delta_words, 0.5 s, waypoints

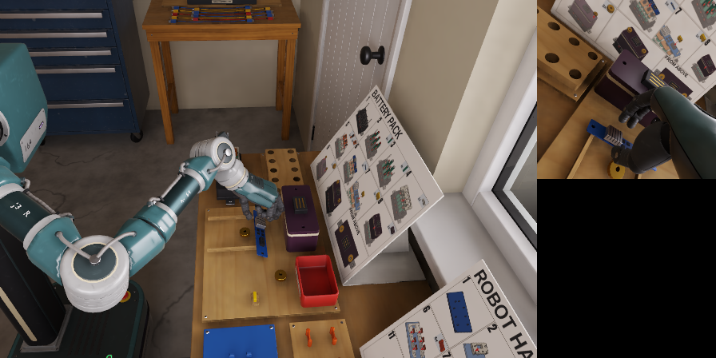R -4 713 693, -2 100 0, 100 2 9, 33, tips 15 22 124, 24 71 125, 6 71 125, -10 40 66, -21 39 60. Camera 758, 2 65 76, 100 -2 0

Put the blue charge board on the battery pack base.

R down 3 tipaway 0 open 1t500499500i500500500m501501500r500500500l500500500
